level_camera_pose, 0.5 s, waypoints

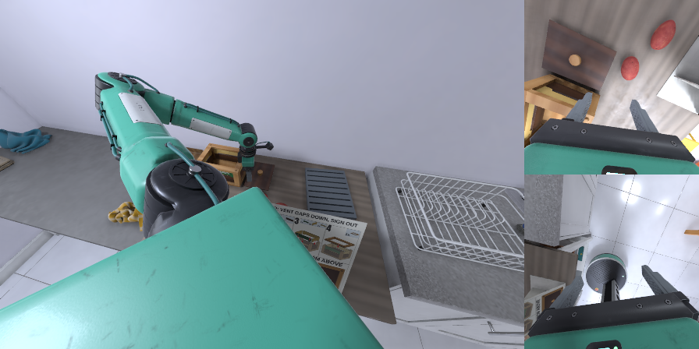R 495 458 -160, 0 100 0, 21 0 -98, 110. L -58 597 547, 0 100 1, 1 1 -100, 72. Base. Head 58 48. Camera 751, 0 75 67, 100 0 0
R624615210500600500521500402110 L486649387500600501501501400072 B500500500 E500500

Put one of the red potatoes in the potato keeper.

L495662376501600500505500400072 E499500
